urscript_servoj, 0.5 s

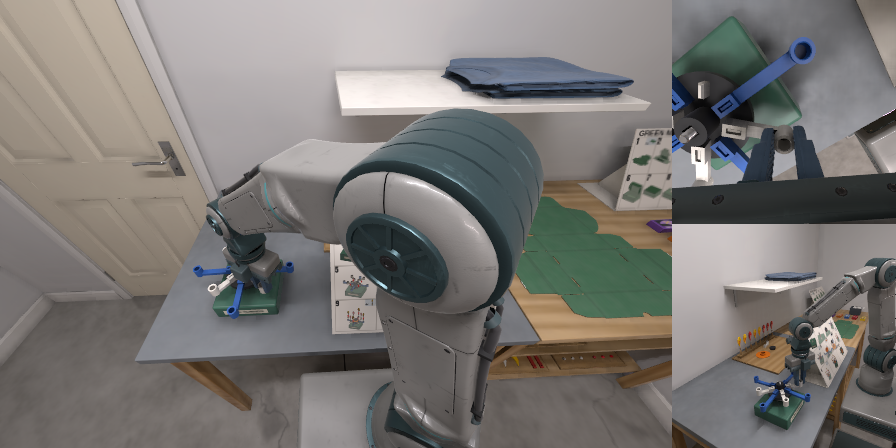R joints -60 9 -12 117 2 54 76, 323 303 120, 0 -1 -100, -49 -87 1, 18. Torso joints 460. Base. Camera 6 146 616, 72 -4 -69, -5 -100 0
servoj([-1.0524, 0.1643, -0.2143, 2.0417, 0.0389, 0.9466, 1.3317])
rq_move(213)
set_torso([0.460])
set_base([0.000, 0.000, 0.0000])

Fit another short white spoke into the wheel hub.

servoj([-1.0470, 0.1679, -0.2142, 2.0442, 0.0479, 0.9441, 1.3210])
rq_move(190)
set_base([0.000, 0.000, 0.0005])
